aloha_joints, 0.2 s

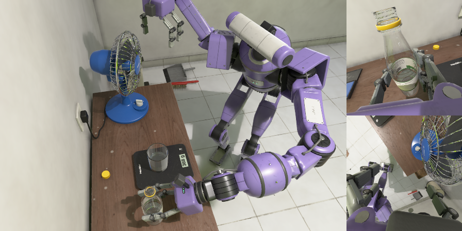R joints 60 138 12 92 139 -115 27, 419 -342 1161, 0 0 -100, 0 -100 0, 128. L joints 122 52 -75 65 -63 26 -29, 905 -60 901, 56 -73 -40, -79 -61 0, 58. Torso joints 208. Camera 1118 170 1662, -56 -36 -74, -54 84 0
[2.124, 0.905, -1.304, 1.128, -1.100, 0.450, -0.509, 0.45, 1.054, 2.407, 0.205, 1.611, 2.427, -2.015, 0.467, 1.00, 0.208]

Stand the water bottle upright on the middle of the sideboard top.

[2.124, 0.906, -1.305, 1.129, -1.100, 0.450, -0.508, 0.70, 1.055, 2.406, 0.205, 1.611, 2.427, -2.015, 0.467, 1.00, 0.208]
